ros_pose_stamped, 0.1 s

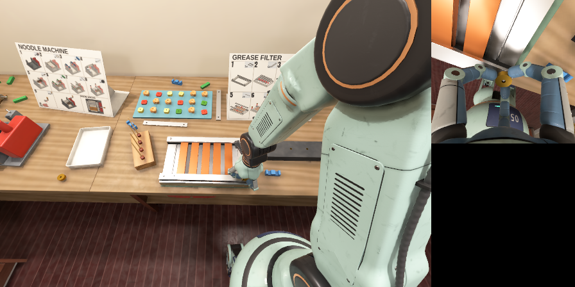R 297 98 43, 0 0 -100, -12 -99 0, 25, tips 0 -20 131, 20 6 132, -16 14 131. Base. Head 0 57. Camera 38 210 696, 54 0 -84, 0 -100 0
pose: {position: {x: 0.2972, y: 0.0981, z: 0.0431}, orientation: {x: -0.998, y: 0.059, z: 0.001, w: 0.001}}
gripper: {position: 0.0254}
thumb: {thumb_x: 0.0000, thumb_y: -0.0199, thumb_z: 0.1312}
index: {index_x: 0.0203, index_y: 0.0061, index_z: 0.1316}
middle: {middle_x: -0.0160, middle_y: 0.0137, middle_z: 0.1313}
base: {forward: 0.0000, left: 0.0000, turn_left: 0.000}
head: {pan: 0.001, tilt: 1.002}

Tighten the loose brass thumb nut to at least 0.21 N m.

pose: {position: {x: 0.2967, y: 0.0981, z: 0.0457}, orientation: {x: -0.998, y: 0.059, z: 0.000, w: 0.001}}
gripper: {position: 0.0350}
thumb: {thumb_x: 0.0000, thumb_y: -0.0243, thumb_z: 0.1313}
index: {index_x: 0.0229, index_y: 0.0110, index_z: 0.1317}
middle: {middle_x: -0.0226, middle_y: 0.0142, middle_z: 0.1318}
base: {forward: 0.0000, left: 0.0001, turn_left: 0.000}
